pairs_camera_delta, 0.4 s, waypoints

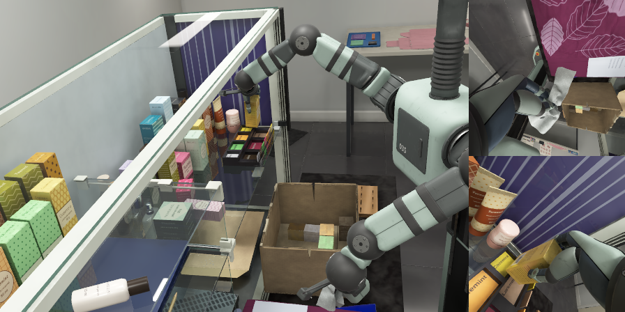R 61 -188 1742, 14 73 67, 16 -69 71, 46, tips 15 8 104, 17 67 105, 3 66 106, -11 66 102. L 223 265 1025, -17 -9 98, -68 -71 -19, 0, tips 10 -36 104, 18 -42 105, 3 -42 107, -10 -38 102. Base. Camera 1093, -11 -88 -46

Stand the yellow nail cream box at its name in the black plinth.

R: position x=-21 y=+1 z=+13 rotation rx=-1.8 ry=-2.7 rz=+4.6 grip=-15 thumb thumb_x=+2 thumb_y=+35 thumb_z=-9 index index_x=+0 index_y=-21 index_z=-4 middle middle_x=+0 middle_y=-11 middle_z=-3 ring ring_x=+0 ring_y=-3 ring_z=-1 | L: position x=+0 y=-1 z=+0 thumb thumb_x=+7 thumb_y=-27 thumb_z=-15 index index_x=-3 index_y=+19 index_z=-10 middle middle_x=+1 middle_y=+13 middle_z=-7 ring ring_x=+0 ring_y=+0 ring_z=+0 | base forward=+0 left=+0 turn_left=+0.0
